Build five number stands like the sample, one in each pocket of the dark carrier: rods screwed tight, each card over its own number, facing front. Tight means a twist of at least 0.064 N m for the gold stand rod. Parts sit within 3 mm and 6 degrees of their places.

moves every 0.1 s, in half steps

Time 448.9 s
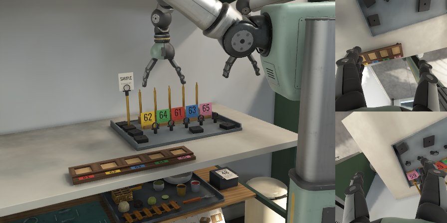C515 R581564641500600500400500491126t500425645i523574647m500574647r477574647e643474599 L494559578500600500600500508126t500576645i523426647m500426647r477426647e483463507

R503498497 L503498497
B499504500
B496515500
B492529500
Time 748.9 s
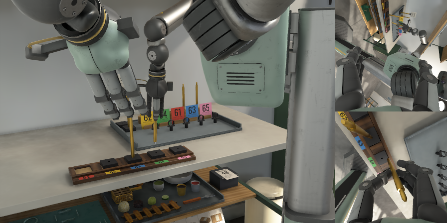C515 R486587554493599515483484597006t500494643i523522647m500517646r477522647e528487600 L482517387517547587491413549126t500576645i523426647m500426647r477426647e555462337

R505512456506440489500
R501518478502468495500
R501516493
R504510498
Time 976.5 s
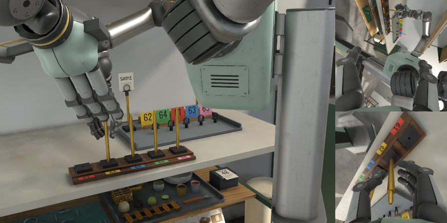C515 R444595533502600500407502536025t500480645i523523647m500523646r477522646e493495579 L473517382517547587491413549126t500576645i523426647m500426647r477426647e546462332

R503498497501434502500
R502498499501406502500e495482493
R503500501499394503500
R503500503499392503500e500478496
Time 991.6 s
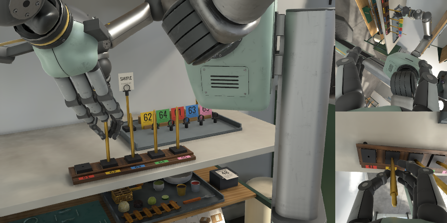C515 R443595532500600499589500546007t500491645i523523647m500516645r477522646e491490577 L473517382517547587491413549126t500576645i523426647m500426647r477426647e546463332

R500498504500608500500
R500498504500608500500
R502498504500608500500
R502498504500606500500e502514505
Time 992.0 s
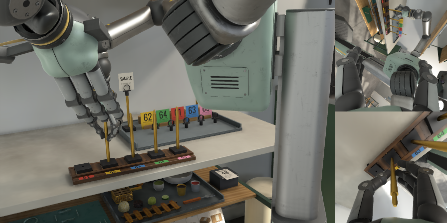C515 R443596532500600499594500467007t500491645i523523647m500516645r477522646e492494578 L473517382517547587492413549126t500576645i523426647m500426647r477426647e546463332

R502498504500608500500e500496500
R502498505501608502500e499494498
R503498503501608502500
R503498503500610500500e501498502
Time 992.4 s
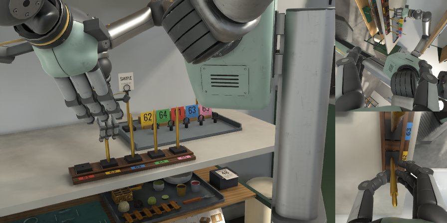C515 R443595533499600500542500409007t500491645i523523647m500516645r477522646e493495579 L473517382517547587491413549126t500576645i523426647m500426647r477426647e546462332

R506498504500608500500e500494500
R506498504500608500500
R505498502498606501500e503498501
R507500501498610501500e502494499
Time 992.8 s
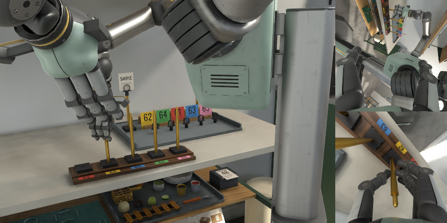C515 R444596533499600500463500407007t500491645i523523647m500516645r477522646e493495579 L473517382517547587492413549126t500576645i523426647m500426647r477426647e546462332

R507498501500608500500
R506498499500608500500e500498500
R504498500500610500500e497494497
R504498500500608500500
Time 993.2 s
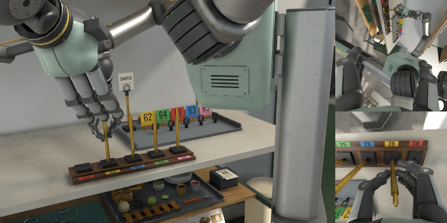C515 R444595533500600501407500463007t500491645i523523647m500516645r477522646e493494579 L473517382517547587491413549126t500576645i523426647m500426647r477426647e546462332

R505500498498606501500
R505498498500590500500e501514502
R504498498500570500500
R502498499500548500500
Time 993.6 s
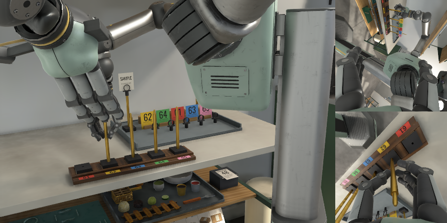C515 R445596532500600501403500523007t500491645i523523647m500516645r477522646e494497580 L473517382517547587492413549126t500576645i523426647m500426647r477426647e546463332

R503498501500530500500
R503498501500516500500
hold
hold
Rt500491500m500506500
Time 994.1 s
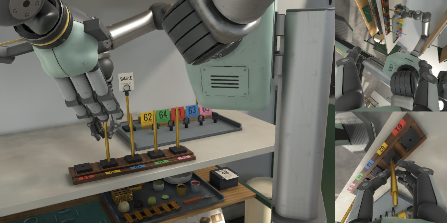C515 R445596532500600501406500533007t500491645i523523647m500516645r477522646e494498580 L473517382517547587492413549126t500576645i523426647m500426647r477426647e546463332

Rt500494498m500505499
Rt500494498
Rt500492499m500506500
Rt500494501m500503501
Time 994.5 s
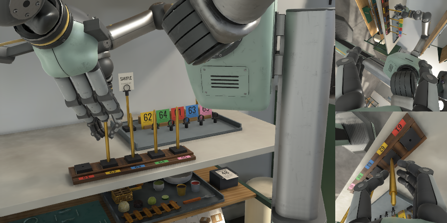C515 R445595532500600501406500533019t500484643i523523647m500521644r477522646e494498580 L473517382517547587491413549126t500576645i523426647m500426647r477426647e546463332

Rt500496502m500502502
hold
hold
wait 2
R503500501500484500500e497482497
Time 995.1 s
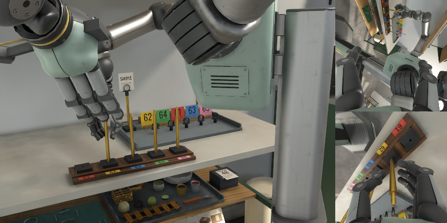C515 R445596532500600501405500532025t500480645i523523647m500523646r477522646e494498580 L473517382517547587491413549126t500576645i523426647m500426647r477426647e546463332

R501500502500464500500e494468492
R501498502500434500500
R503498503500408500500e498478495
R502496504498394501500
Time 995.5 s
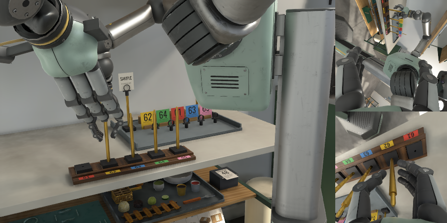C515 R444595532500600501403500477025t500480645i523523647m500523646r477522646e493493578 L473517382517547587492413549126t500576645i523426647m500426647r477426647e546463332

R502498504500392500500
R501500502500392500500
R501498502500392500500
R501498502500392500500
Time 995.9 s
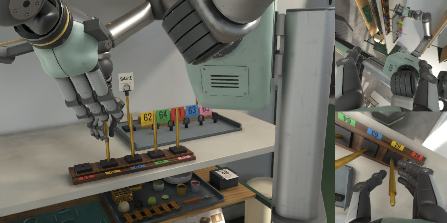C515 R444595533500600500449500414025t500480645i523523647m500523646r477522646e492489578 L473517382517547587491413549126t500576645i523426647m500426647r477426647e546462332

R501500502500392500500
R501500502500392500500e496478491
R501498502500390500500
R503498501500392500500
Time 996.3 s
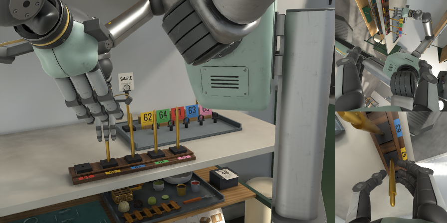C515 R444596533500600500527500404025t500480645i523523647m500523646r477522646e491485576 L473517382517547587492413549126t500576645i523426647m500426647r477426647e546463332

R503498501500392500500e495476489
R503498501500392500500
R500498500500394500500e499500498
R502500499500392500500
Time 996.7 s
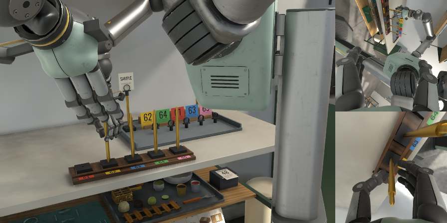C515 R444596533500600500588500453025t500480645i523523647m500523646r477522646e490482574 L473517382517547587491413549126t500576645i523426647m500426647r477426647e546463332

R503500501500392500500
R502496499498392501500e499502503
R504498498500392500500
R503500501501392502500e501506502
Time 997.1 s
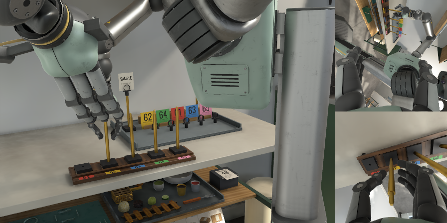C515 R444595533500600500595500532025t500480645i523523647m500523646r477522646e490482574 L473517382517547587491413549126t500576645i523426647m500426647r477426647e546462332

R502500499501392502500
R504498500500392500500
R504498498500394500500e499504503
R504500500500392500500
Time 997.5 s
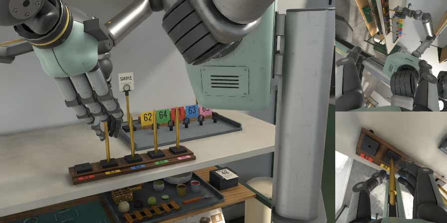C515 R444595532500600500543500590025t500480645i523523647m500523646r477522646e490482573 L473517382517547587491413549126t500576645i523426647m500426647r477426647e546463332

R503500503500392500500e501506502
R503498501500392500500e501504502
R505498502500394500500
R504498500500410500500
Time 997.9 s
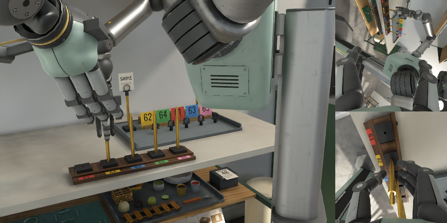C515 R444595532500600500466500594025t500480645i523523647m500523646r477522646e490482574 L473517382517547587491413549126t500576645i523426647m500426647r477426647e546462332

R504500500500428500500
R503498501500452500500
R503498503500470500500
hold
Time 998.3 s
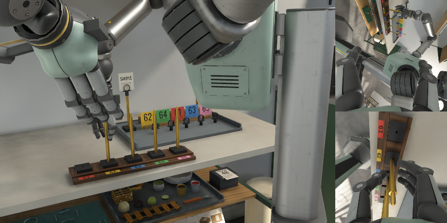C515 R444595532500600500438500578025t500480645i523523647m500523646r477522646e490480572 L473517382517547587491413549126t500576645i523426647m500426647r477426647e546462332

hold
R501498502500500500500
hold
R503500501
hold
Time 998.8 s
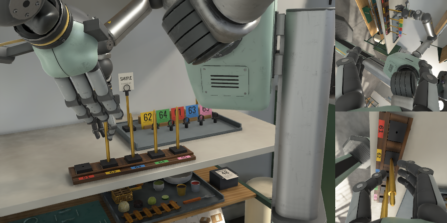C515 R444596532501600501437500578025t500480645i523523647m500523646r477522646e490480572 L473517382517547587492413549126t500576645i523426647m500426647r477426647e546462332

hold
Rt500509500m500495501
R503498501m500490497
Rt500509500m500489497
Rm500489496
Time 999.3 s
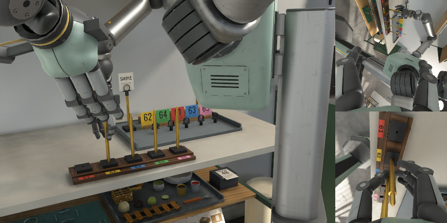C515 R444596532501600500438500578010t500487645i523523647m500515644r477522646e490480572 L473517382517547587491413549126t500576645i523426647m500426647r477426647e546462332

Rt500504500m500491497
Rt500506499m500490496
Rt500507498
Rt500509497
Rt500510496
Rt500511495
Rt500511494
hold
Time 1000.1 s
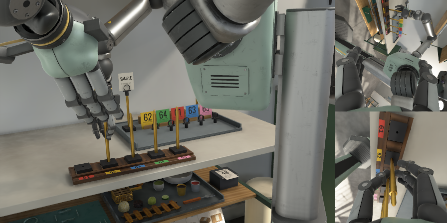C515 R444596532501600500438500578007t500490645i523523647m500515644r477522646e490480572 L473517382517547587491413549126t500576645i523426647m500426647r477426647e546462332

R503498501498502501500
R503498501498516501500
R504498498500534500500
R503498497500566500500
